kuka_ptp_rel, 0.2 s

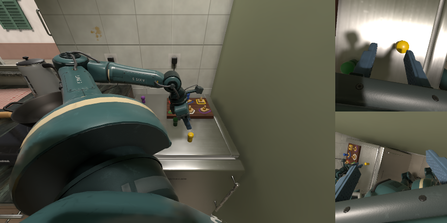R joints 31 132 44 97 -27 99 -126, 187 -237 580, 60 31 -74, -2 -92 -40, 110. L joints 57 102 -65 128 -88 58 -5, 353 378 93, 32 -19 -93, -53 -85 -1, 46. Torso joints 379. Base. Head 60 38. Camera 72 75 469, 39 68 -62, 87 -50 0

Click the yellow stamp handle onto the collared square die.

L: PTP_REL {A1 -1.16, A2 -0.56, A3 -0.77, A4 2.04, A5 -1.30, A6 -0.56, A7 -1.08}
